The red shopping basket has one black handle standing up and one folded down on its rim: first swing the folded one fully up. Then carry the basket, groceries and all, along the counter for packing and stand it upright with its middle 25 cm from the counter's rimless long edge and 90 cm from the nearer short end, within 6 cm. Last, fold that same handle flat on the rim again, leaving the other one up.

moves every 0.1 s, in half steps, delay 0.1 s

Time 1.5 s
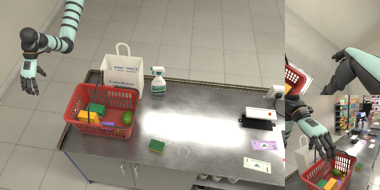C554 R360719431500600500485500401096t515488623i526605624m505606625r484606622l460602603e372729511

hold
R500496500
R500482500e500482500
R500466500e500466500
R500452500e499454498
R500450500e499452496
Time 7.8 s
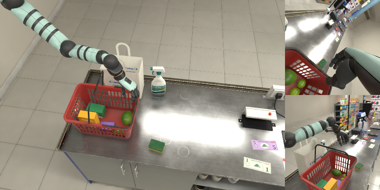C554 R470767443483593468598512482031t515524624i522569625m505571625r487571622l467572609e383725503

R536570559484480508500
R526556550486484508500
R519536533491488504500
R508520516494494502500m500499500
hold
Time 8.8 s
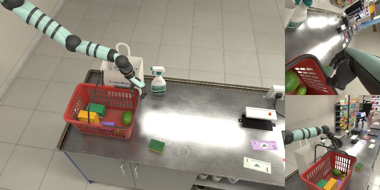C554 R477787454482587454598518495033t515522624i523571625m505571625r487571622l467572609e387723509

R498536490t500501500m500499500r500498500l500498500
R499526492t500504500i500496500m500496500r500495500l501495500
R500516496m500496500r500495500
Rm500495500r500496500l501496500
Rt500503500i500497500m500497500
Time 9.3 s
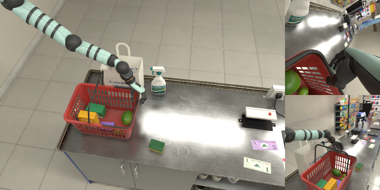C554 R477793452482587454598518495026t515526624i522567625m505567625r487567622l468568609e388721507

R500500500t500504500i500496500m500497500r500497500l501497500
Rt500507500i499493500m500495500r500495500l501495500
Rt500509500i500496500r500495500l501495500
Rt500503500i500496500m500495500r500495500l501495500
Rt500499500m500498500r500496500l501496500
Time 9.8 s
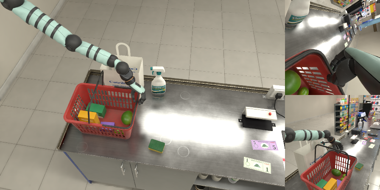C554 R477793452482587454598518495013t515532625i522561625m505560625r488560622l469561609e388721507

Rt500503499m500500499r500496500l501496500
Rt501508498i500497499m500500499
Rt501512496i500496498m500499499
Rt501510497
Rt501510497i500495498m500498500r500499500l500499500
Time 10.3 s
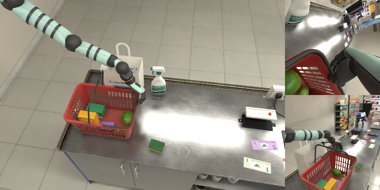C554 R477793452482587454598518495011t515534624i522560625m505558624r488556622l470557609e388721507

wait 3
R502494499i500494499
R502490499
R500486500t501506499r500499500
R500480500501500497500l500499500
R499474498499500492500t501506499i499493498m500499500
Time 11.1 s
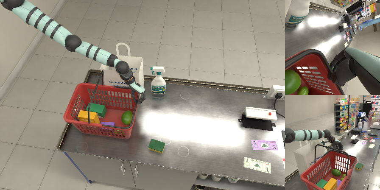C554 R477790452482587454598517495007t515536624i521558625m505557624r489555622l470556609e386723507

R494470496494500485500t501508498
R487454499493498481500t500507498i500497499
R481436501494498479500t500508498
R471426503497498475500i500496498
R461424505498498473500t499508497i500494498m500497499r500498500l500499500
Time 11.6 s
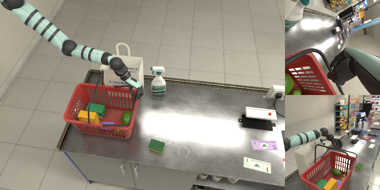C554 R474778452497587451600501496006t516536624i521558625m505557624r489555622l470555609e373738511

R450428505500500472500t499509497l500498500
R443432507501500474500t499508497
R436440508502498478500
R433448509505498481500
R429456511506500483500
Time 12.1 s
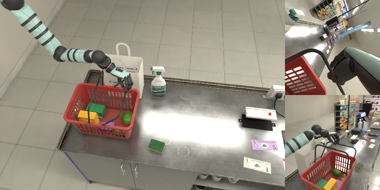C554 R460759455519585451597477497005t516537624i521556624m505557624r489553622l471553609e353750513

R426464510504500483500
R426472510505498485500i500498500
R431480510506498487500
R443488509505500490500
R455494507503500492500t499506498
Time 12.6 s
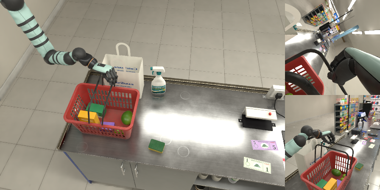C554 R440751458531583455593463496004t515537623i521556625m505557625r489553622l471553609e337756516

R472498505502498495500t500502500i500499500m500499500
R484500502t500499500i500500499m500501500
R494500500i500501500r500501500l500501500
Rt500499500m500501500r500502500l500502500
R500500500t500499500i500501500m500502500
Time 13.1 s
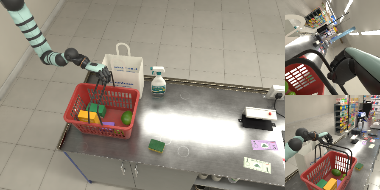C554 R435751459534583456592461497007t515535624i521557625m505558625r489553622l470554609e334757517

Rt500498500i500502500m500502500r500503500l499503500
Rm500502500
R500498500i500502500r500502500l499502500
R500488500t500497500i500504500m500503500r499506500l499506500
R499474498499500498500i500503500r499507500l499507500
R494458491501498497500t500495501i501506501m500505501r499509500l499507500
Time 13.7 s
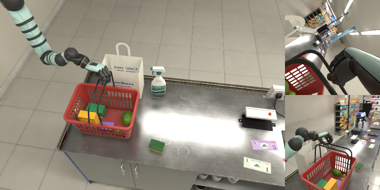C554 R435748459534583456592460497015t515532624i522562625m505562625r488561622l469561609e335757515

R487450484503498497500t500492501i501508501m500507501r499509500l498508500
R472468472504496494500t500490500i501510500m500510500r499510500l498509500
R458496469505494491500t500489500i501511500m500511500r499511500l498511500
R451510474506494493500t500488500i501511500m500511500r499511500l498511500
R457514483504496494500t500501500i500499500m500499500r500499500l500499500
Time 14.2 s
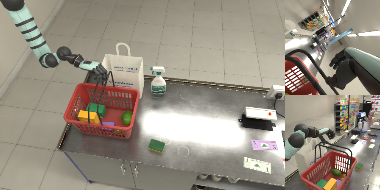C554 R427742453541582460589455499043t515518624i523576626m505576625r487576622l466576609e334755506

R473510491503498497500t500501500i500499500m500499500r500499500l500499500
Rt500499500i500501500m500501500r500501500l500502500
Rt500492500i501508500m500508500r499508500l498507500
Rt500489500i501510500m500510500r499510500l498509500
Rt500488500i501511500m500511500r499511500l498510500
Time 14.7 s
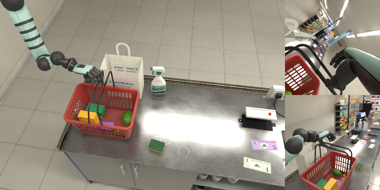C554 R423743452542582461589454499050t515515625i523580626m505580625r486580622l465580610e332755506

Rt500489500i501511500m500511500r499511500l498510499
Rt500491500i501508500m500509500r499508500l499507498
Rl499504499
hold
R503504497
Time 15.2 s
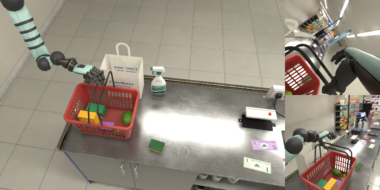C554 R424743452542582461589454499078t515500625i525593626m505593625r485593622l463592608e332755506

R513524489
R524544480t500501500i500499500m500498500r500499500l501494502
R524552478t500505500i500496500m500495500r500495500l502490502
R513546480t500508500i499493500m500492500r501492500l503488501
R490530491t500510500i499490500m500490500r501490500l502489500
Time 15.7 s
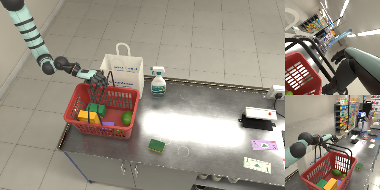C554 R428752447542582462589454499073t515503625i524590626m505590625r485590622l464584610e331756509

R472514500t500511500i499489500m500489500r501490500l502491500
R477504502t500510500i499489500m500489500r501489500l502491500
Rt500510500i500504500m500489500r501489500l502490500
R500500500t500510500m500489500r501489500l502490500
Rt500510500m500489500r501489500l502490500
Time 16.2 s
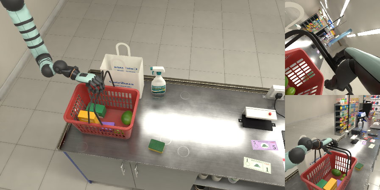C554 R424755447542582461589454499044t515518625i524581626m505573626r487573622l467569610e329757511

Rt500510500m500489500r501489500l501495500
Rt500511500m500489500r501489500l501495500
Rt500511500i500501500m500494500r501494499
Rt500504500m500496500r500496499
Rt500504500
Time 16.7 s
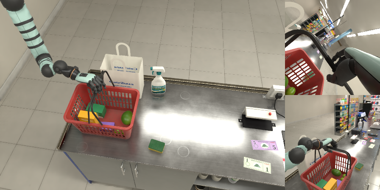C554 R424755447542582461589454499023t515534625i524586626m505558626r488559621l469559610e329757511

Rt501508497i500495500m500496499r499507500l498508500
Rt502522491i499487499m500493497
Rt504533483i498480497m500490495l499505500
Rt504530483i499481497m500490495r500501500
Rt503524486i499487497m500491496r500498500l500498500
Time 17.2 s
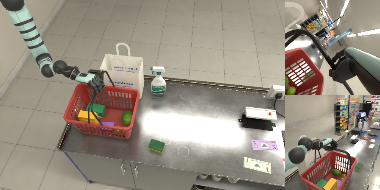C554 R424756447542582462589454499000t517552618i523570624m505552623r488565621l468566610e329757512

Rt502518490m500490497r500496500l501497500
Ri500495498m500490496l501497500
Rt502518489i500494498m500489495r500497500l501497500
Rt502518490i500495499m500488495r500495498l501497500
R502490499500500500500t502520488i500494499m500487494
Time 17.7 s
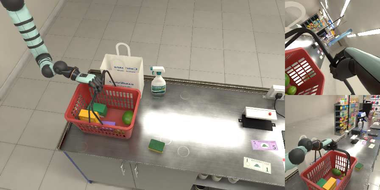C554 R424757447542582461589454500000t518556617i522564623m505551624r488562622l469562610e329757512

hold
Rt503522487i500494498m500486493r500497499
hold
Rt502522486
hold
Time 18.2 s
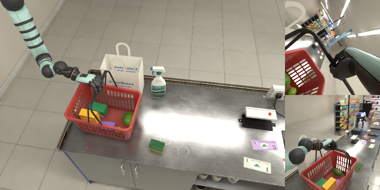C554 R424757447543582461589454500000t518556619i522564623m505551625r488560621l469560610e329757512

Rm500485492
R500488500r500498500
R500482500
R500468500
R500454500m500488494r500496499
